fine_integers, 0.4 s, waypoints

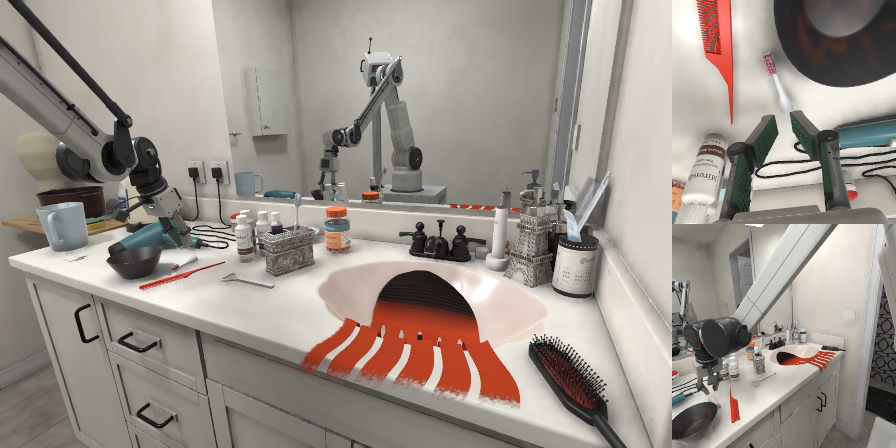R 621 189 64, 34 0 -94, -1 100 0, 17. Base. Camera 77 -581 325, 84 47 -26, 48 -88 -5
62127,18905,6430,-135,27919,0,1660,0,0,0

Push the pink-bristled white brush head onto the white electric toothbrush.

62460,18942,5681,-561,27914,76,3100,0,0,0
